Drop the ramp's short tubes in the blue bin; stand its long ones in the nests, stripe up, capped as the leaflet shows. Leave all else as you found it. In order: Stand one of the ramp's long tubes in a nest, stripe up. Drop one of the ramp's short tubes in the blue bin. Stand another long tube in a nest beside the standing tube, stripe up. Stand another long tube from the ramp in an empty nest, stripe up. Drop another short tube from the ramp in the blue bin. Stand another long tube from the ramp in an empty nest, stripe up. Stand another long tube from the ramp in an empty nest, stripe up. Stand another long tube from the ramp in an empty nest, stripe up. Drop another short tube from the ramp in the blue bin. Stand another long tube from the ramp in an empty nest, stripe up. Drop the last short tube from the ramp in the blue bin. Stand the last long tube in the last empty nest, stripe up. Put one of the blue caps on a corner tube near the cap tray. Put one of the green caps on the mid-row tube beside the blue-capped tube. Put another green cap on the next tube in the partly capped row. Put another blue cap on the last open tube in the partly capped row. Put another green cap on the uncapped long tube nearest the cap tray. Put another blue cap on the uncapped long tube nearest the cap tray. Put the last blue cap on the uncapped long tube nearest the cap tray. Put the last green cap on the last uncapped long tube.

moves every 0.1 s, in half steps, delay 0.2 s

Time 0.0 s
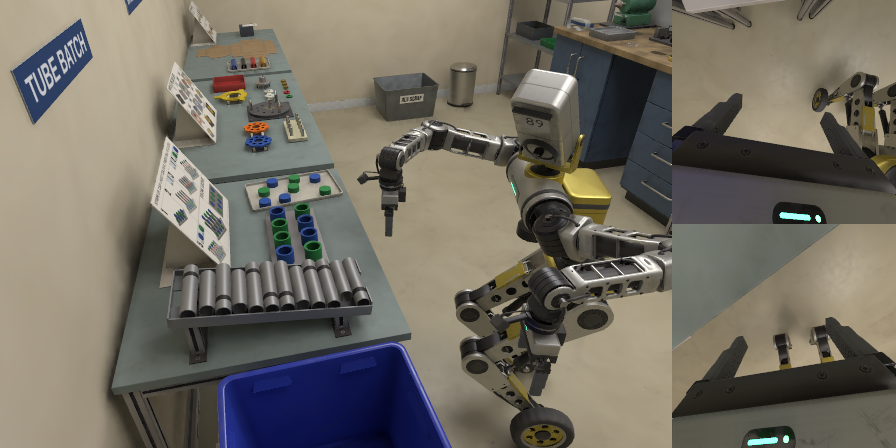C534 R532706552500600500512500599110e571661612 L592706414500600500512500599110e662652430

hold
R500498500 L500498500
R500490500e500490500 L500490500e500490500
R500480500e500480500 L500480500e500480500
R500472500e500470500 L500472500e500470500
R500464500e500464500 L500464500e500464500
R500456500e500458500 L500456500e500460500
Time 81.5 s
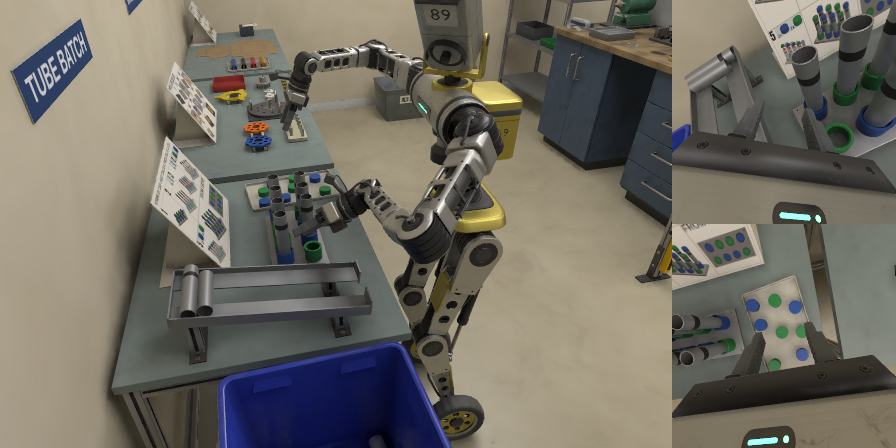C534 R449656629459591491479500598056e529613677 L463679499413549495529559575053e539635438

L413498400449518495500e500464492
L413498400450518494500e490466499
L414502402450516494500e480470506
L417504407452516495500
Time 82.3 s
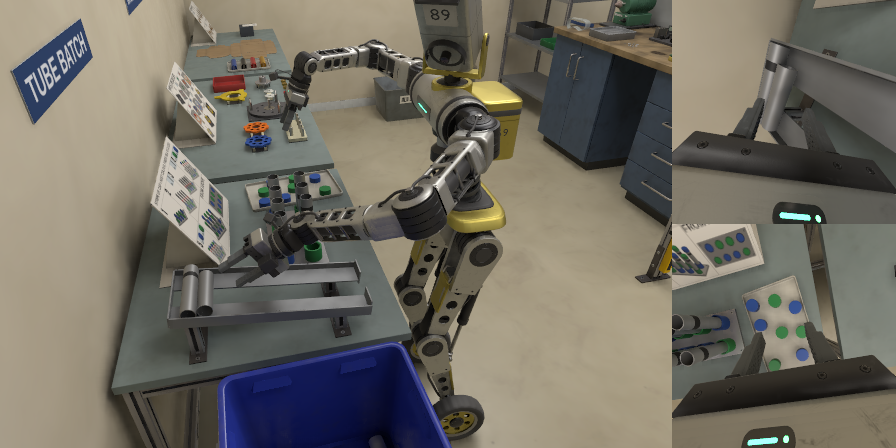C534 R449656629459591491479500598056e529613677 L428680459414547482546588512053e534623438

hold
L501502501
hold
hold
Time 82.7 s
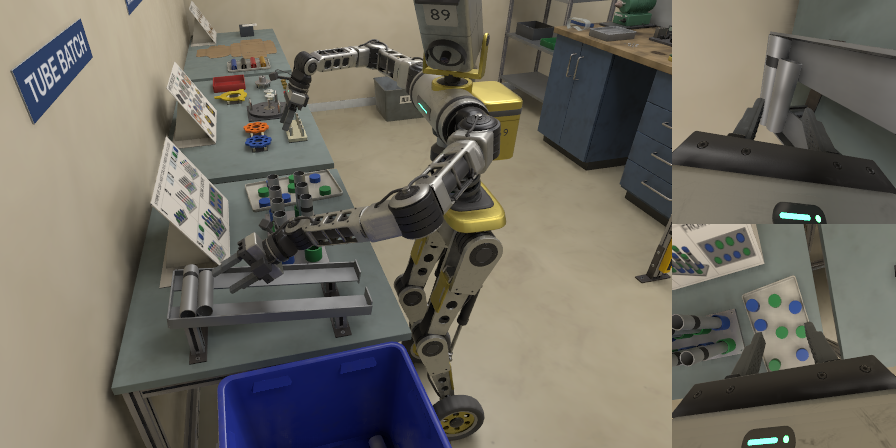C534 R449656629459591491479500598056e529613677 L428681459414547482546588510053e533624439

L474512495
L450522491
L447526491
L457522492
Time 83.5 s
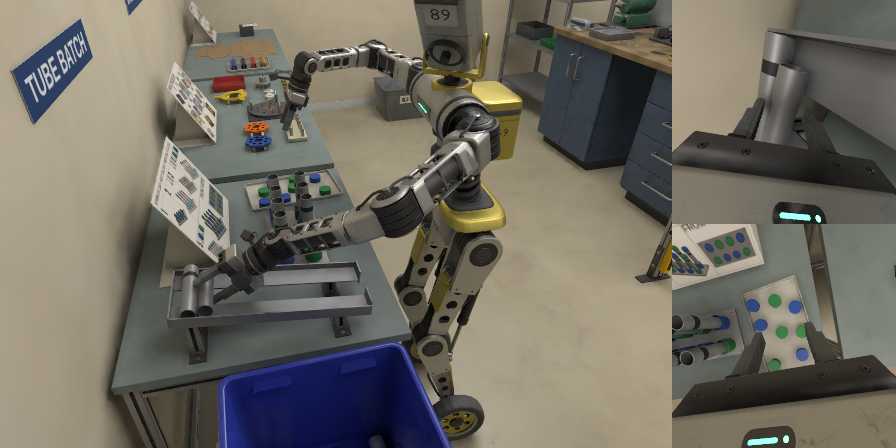C534 R449656629459591491479500598056e529613677 L416686456414547482546588510035e525628447

L500504500499500499490
L500500500499500499490
L504488501500500500490
L511472497500500500500
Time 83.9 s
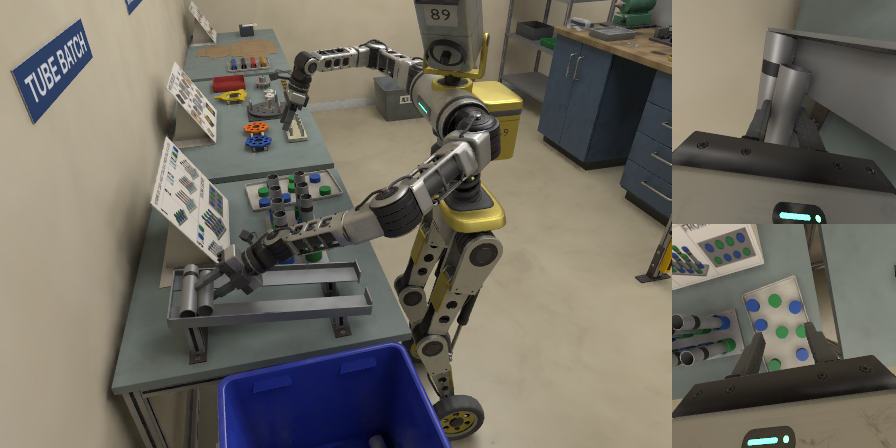C534 R449656629459591491479500598056e529613677 L416686456414547481546588510035e524628447

L526458475501500493500
L544456448502500483500e533434462
Re501504501 L558472419505500474500e542426462
L566492399508500472500
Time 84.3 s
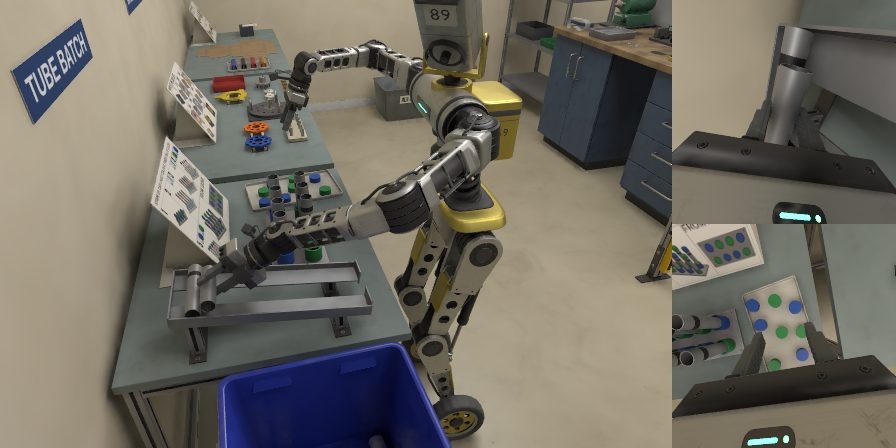C534 R449656629459591491479500598056e529613677 L421679451417552482551585511035e529619441

L567506392506500473500e549464469
L565518391504500476500e552502469
L563530394504500482500e547518473
L561540395504500484500
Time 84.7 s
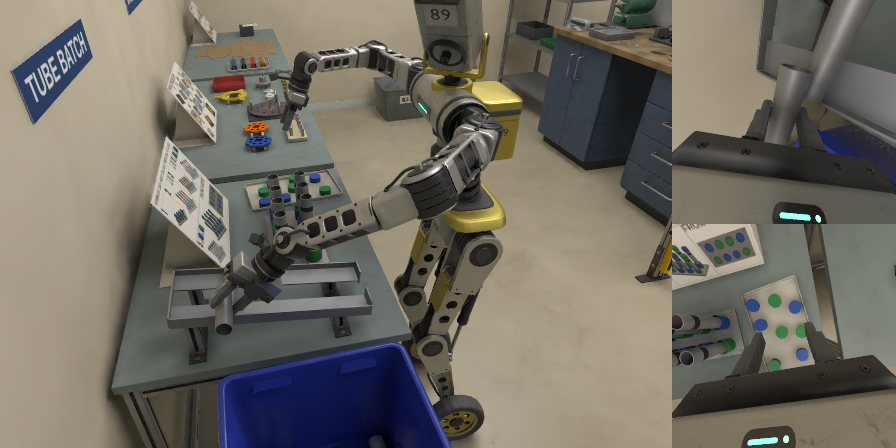C534 R449656629459591491479500598056e529614677 L438680425430570485568571515035e541612434

L560544397503500489500
L559544398501500490500
L554544403
L549540411500502497500
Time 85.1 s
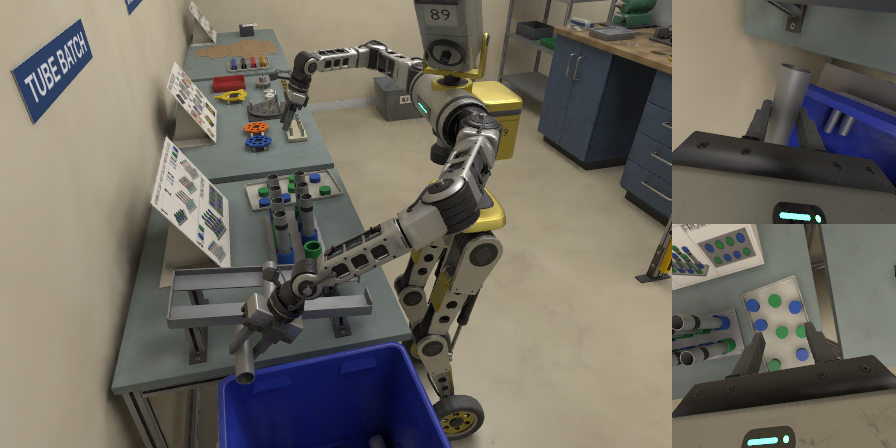C534 R449656629459591491479500598056e529614677 L451690402436576486574565517035e548618430

L537530433
L522518460
L508508483
hold
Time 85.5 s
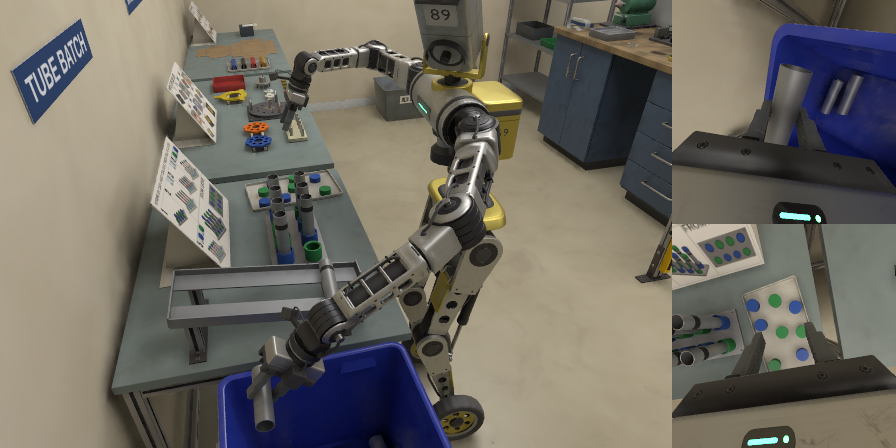C534 R449656629459591491479500598056e529614677 L458696390437576487575565516035e550625430

hold
hold
hold
hold
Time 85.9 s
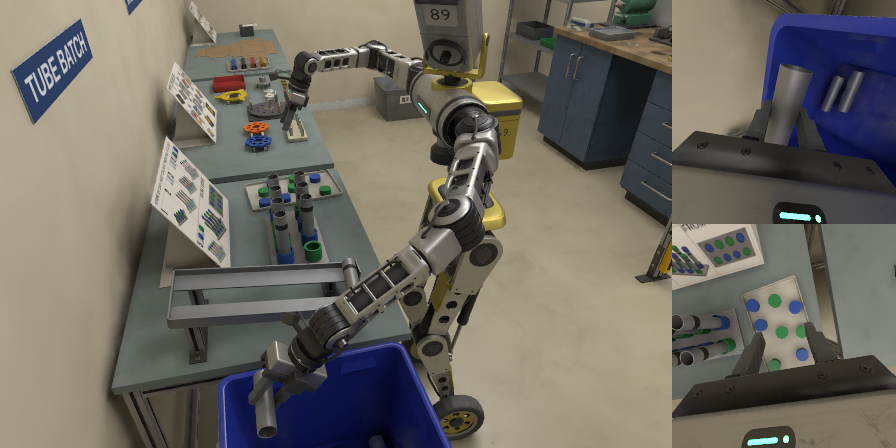C534 R449656629459591491479500598056e529614677 L458696389437576486575564516035e550626430

L500500500500500500518
hold
hold
hold
L503500506498500496500
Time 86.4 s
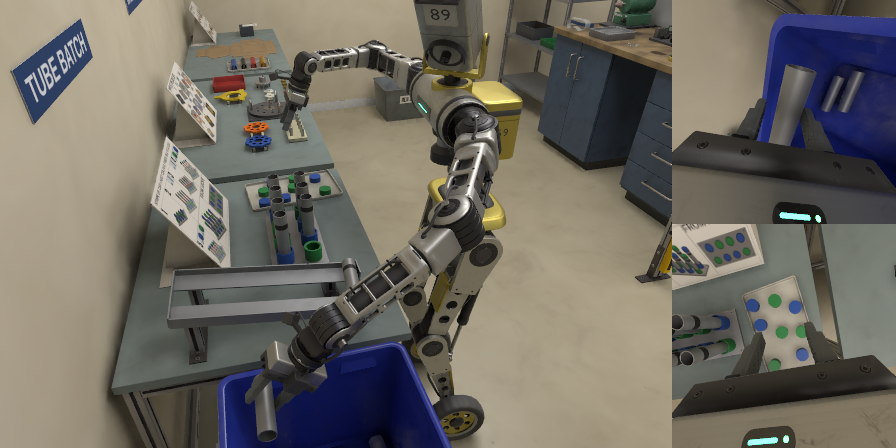C534 R449656629459591491479500598056e529614677 L458696389437576486575565516053e550626430

L512498520494500489500
L521496536491498480500e510456493
L532494556487496473500e511444491
L541492567485496469500e515456493
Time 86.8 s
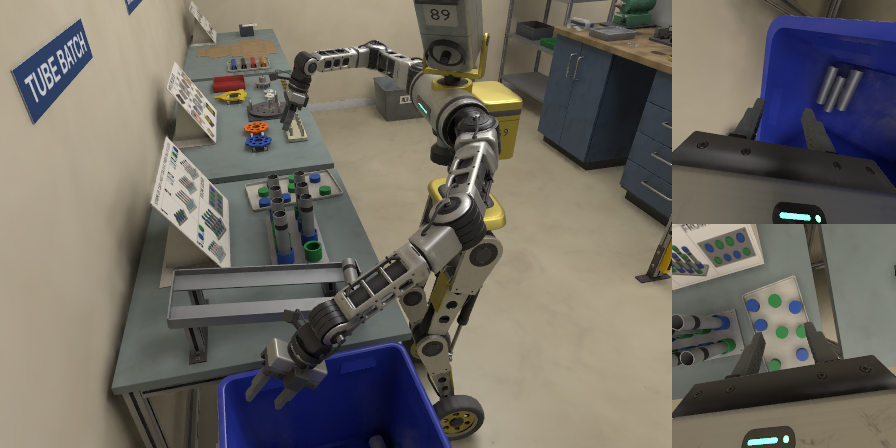C534 R449656629459591491479500598056e529613677 L460696392442580484578560514053e551621429

L549490582484496465500e520478494
L555484596482496464500e515488495
L556476603482496466500
L558474608484496471500
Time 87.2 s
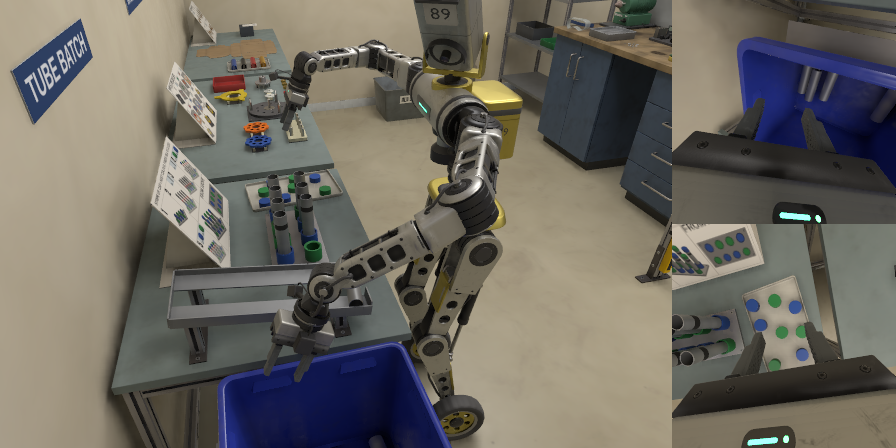C534 R449656629459591491479500598056e529614677 L469694409463589473591541510053e555614428

L556476609487498476500
L555476611491498480500
L553480612494498483500
L554486615497498486500
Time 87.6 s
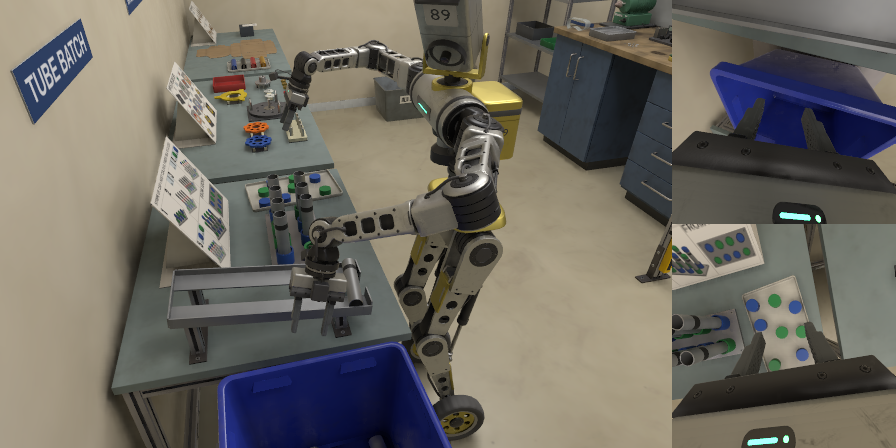C534 R449656629459591491479500598056e529614677 L482688433481590462597524508053e554611428

L552492616495498487500e447486521
L552498616495500487500e431488531
L551506612497500489500e426500540
Re500496500 L546512605498498490500e426504543
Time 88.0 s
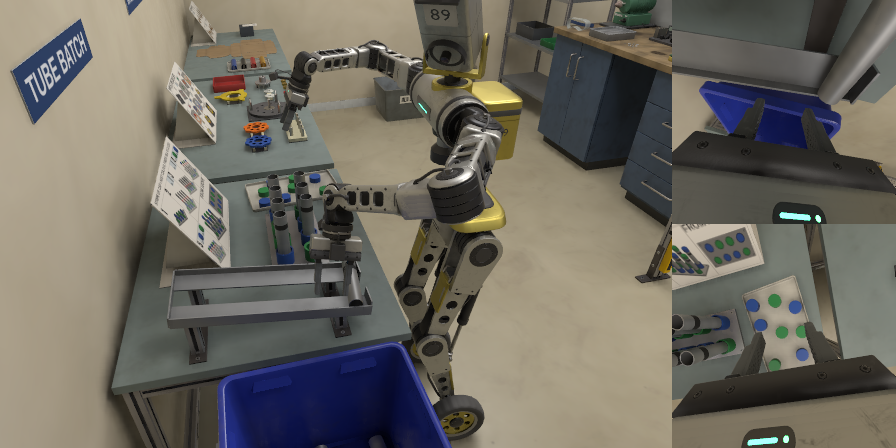C534 R449656629459591491479500598056e529613677 L493685458489590457598516509053e543609433

L536512581
L524510556498500496500
L515508531500500497500
hold
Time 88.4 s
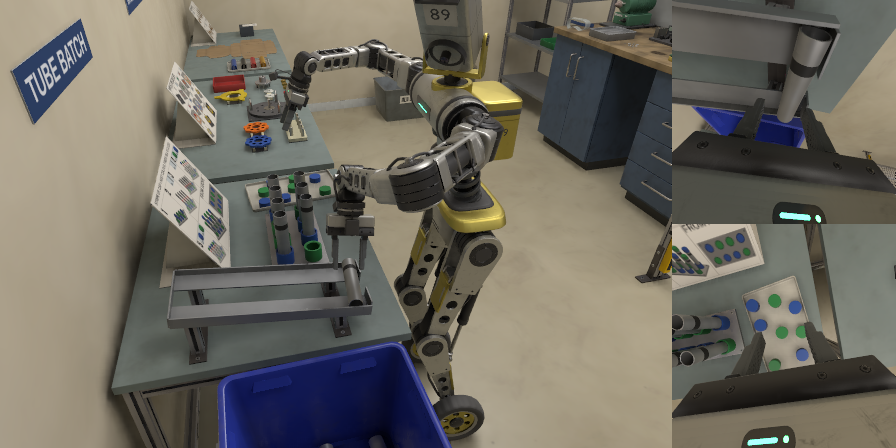C534 R449656629459591491479500598056e529613677 L502687478494589455599511509053e529610441

hold
hold
hold
hold
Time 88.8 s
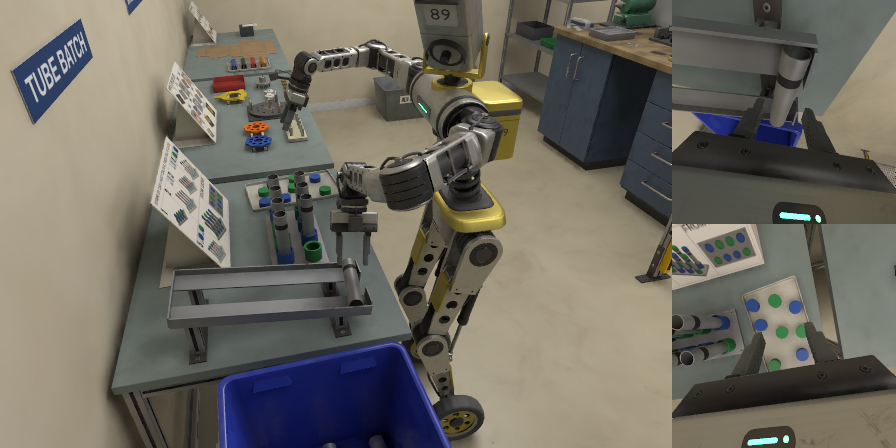C534 R449656629459591491479500598056e529613677 L503687480495589455599510509053e528611442

hold
L500524486
L499548475501498499500
L499552472
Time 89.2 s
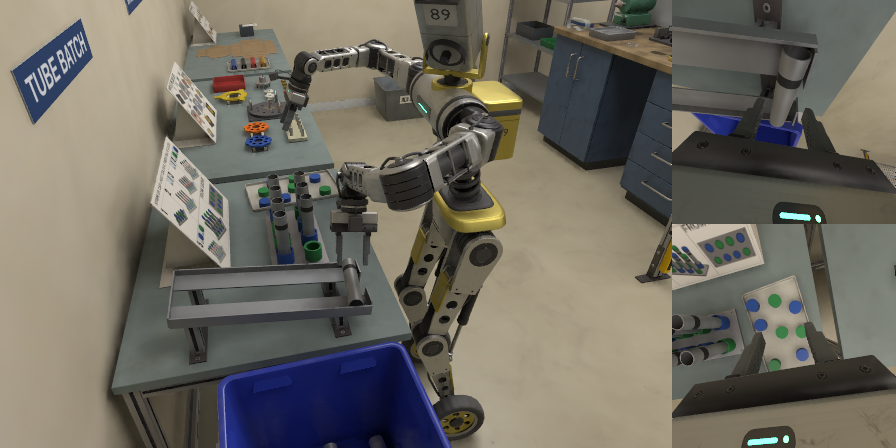C534 R449656629459591491479500598056e529613677 L503688480495589456599510509053e529612441

L498544476
L500530486
L500514494500500500460
L499504499500500500460
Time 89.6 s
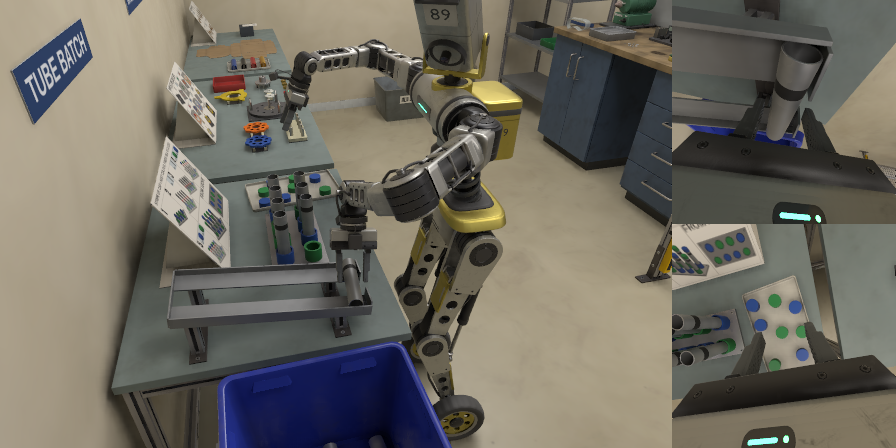C534 R449656629459591491479500598056e529613677 L503699474496590456599509510053e531616440

L500502500500500500460
L500500500
L500498500
L504484501
L507466504502498504500
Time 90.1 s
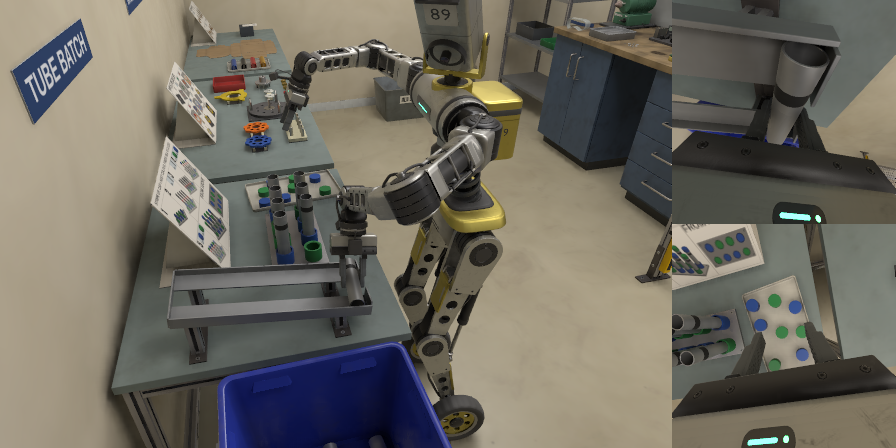C534 R449656629459591491479500598056e529613677 L503700474496590456599509510035e531617440

L499458521512488514500
L484456540522478524500e515480490
L467464554529470533500
L455470562535464539500
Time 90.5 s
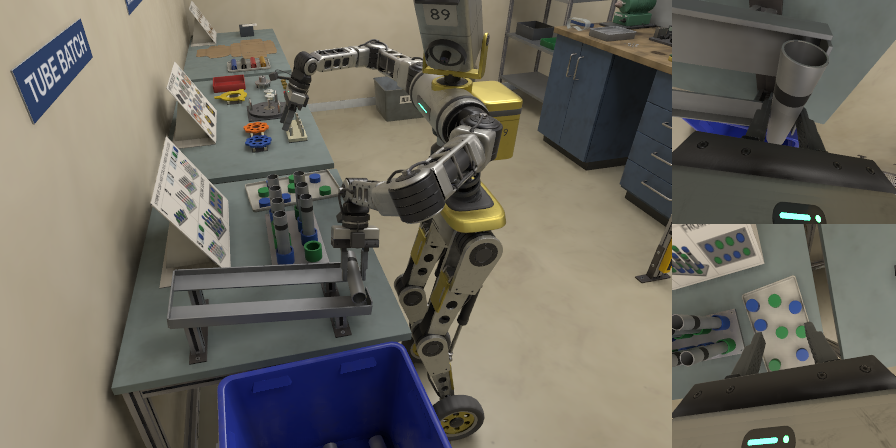C534 R449656629459591491479500598056e529613677 L503692477492592461597516517035e534613438

L448468569538464542500
L445462575538464542500
L444456579538464542500
L445456578538462542500e471502522
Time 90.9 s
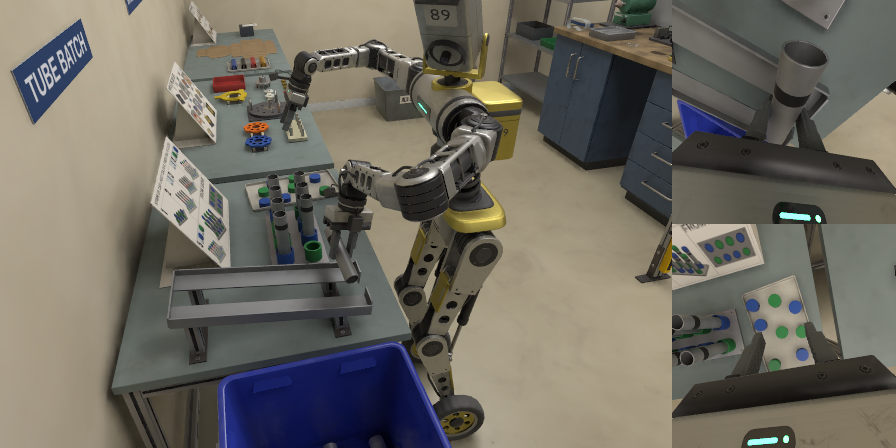C534 R449656629459591491479500598056e529613677 L491684493468593483577536552035e534614438

L455468568538462542500e474512519
Re499506501 L463484556538464542500e482534516
L471496545536464543500
L477500539536462543500
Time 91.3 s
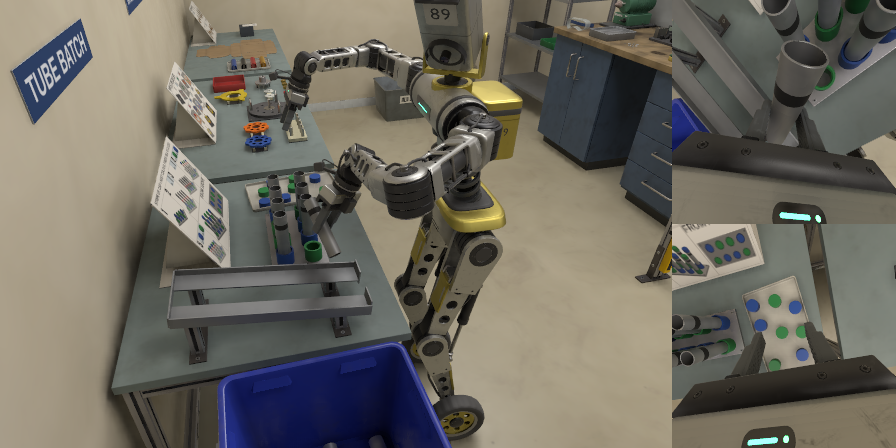C534 R449656629459591491479500598056e529614677 L481677507446584495550537578035e528618442

L481506537538462542500
L482508533538462542500
L485510527536464540500
L489510523532470536500e488560538
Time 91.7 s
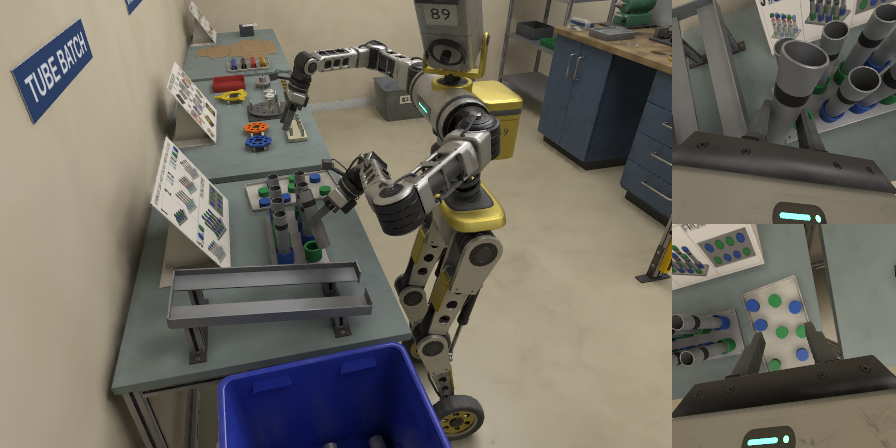C534 R449656629459591491479500598056e529614677 L476678517421561496510520598035e524632448

L492508517523476528500
L495506511516484518500
L497502506507492510500
hold
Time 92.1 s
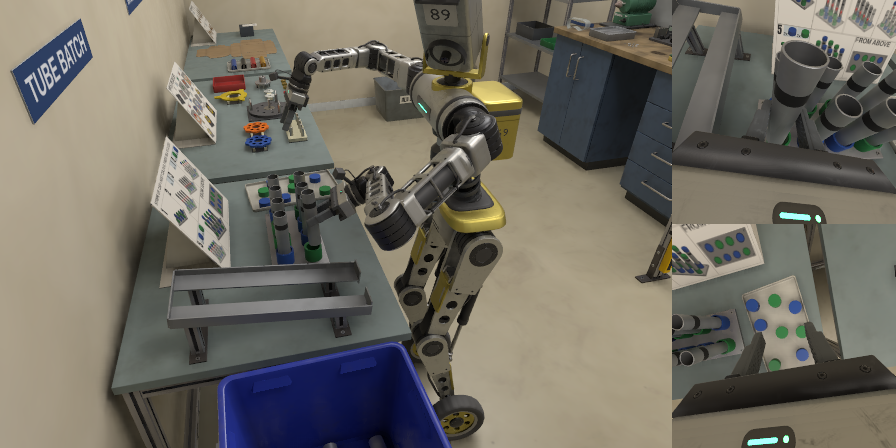C534 R449656629459591491479500598056e529614677 L474680521411545490490502599035e522643455

hold
hold
L497506497
L496512496499502499500
L497518497
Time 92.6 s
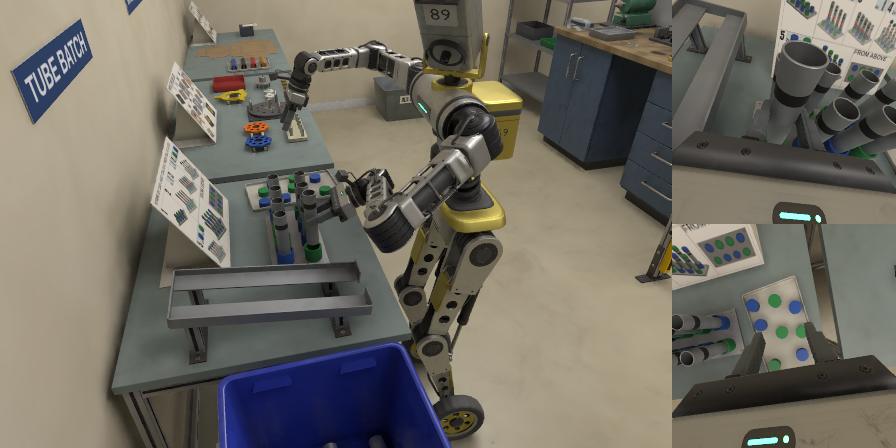C534 R449656629459591491479500598056e529614677 L473680521410543489488500599035e522644456

L500522500
L501526501
L500532500
L500536500e502510507
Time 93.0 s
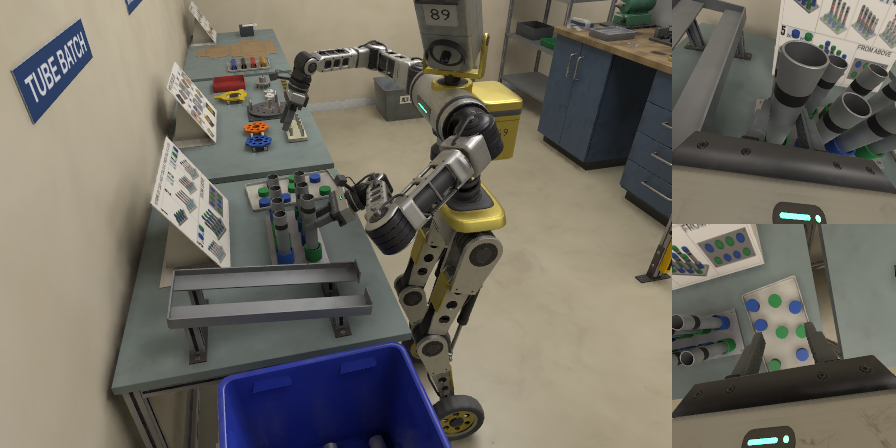C534 R449656629459591491479500598056e529614677 L473684520410543490489500599035e524646456

L500532500
L500526500
L501520499
L500510500
